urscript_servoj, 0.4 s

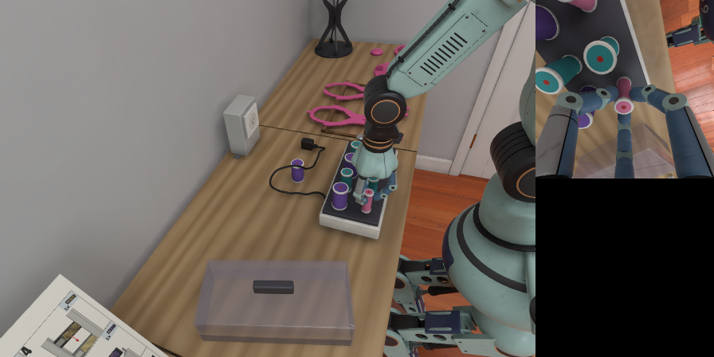R joints -10 -9 143 -3 36 -116, 240 46 113, 0 0 -100, -62 78 0, 17, tips 0 -17 146, 13 8 145, -15 8 146. Torso joints 155. Base. Camera 193 627 716, 34 -64 -69, -92 -39 -9
servoj([-0.1791, -0.1622, 2.4895, -0.0574, 0.6222, -2.0201])
rq_move(224)
set_thumb([0.000, -0.017, 0.146])
set_index([0.013, 0.008, 0.145])
set_middle([-0.015, 0.008, 0.146])
set_torso([0.155])
set_base([0.000, 0.000, 0.0000])

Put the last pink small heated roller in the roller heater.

servoj([-0.1747, -0.1503, 2.4934, -0.0587, 0.6061, -2.0224])
rq_move(250)
set_thumb([0.000, -0.003, 0.139])
set_index([-0.002, -0.001, 0.136])
set_middle([0.002, -0.004, 0.135])
